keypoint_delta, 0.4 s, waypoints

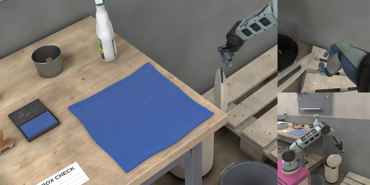R 267 1272 1494, 3 98 -21, -26 21 94, 12, tips 14 22 91, 14 57 91, 5 37 62, -8 34 56, -18 33 50. Camera 1852, -7 68 73, 100 10 0

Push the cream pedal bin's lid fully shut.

R523538467505499497501501505t500500500i500500500m500500500r500500499l500500500
